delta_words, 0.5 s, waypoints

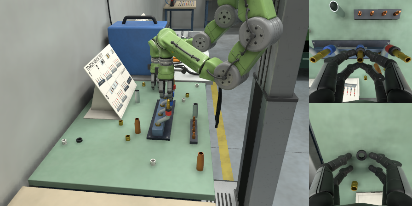R -2 637 1493, 0 100 0, -13 0 -99, 40, tips 18 -28 147, 18 28 147, -18 29 147, -18 -28 147. L 40 509 1072, 0 100 0, -17 0 -99, 19, tips 18 17 146, 18 -18 146, -18 -7 146, -18 4 146. Base. Camera 652, -1 45 89, 100 3 0

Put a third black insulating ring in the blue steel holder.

R right 1 down 2 tipaway 0 open 1t500500500i500501500m500500501r500499501 L right 1 down 9 tipaway 0 close 15t500489496i500517494m500515492r500485492 B500500500
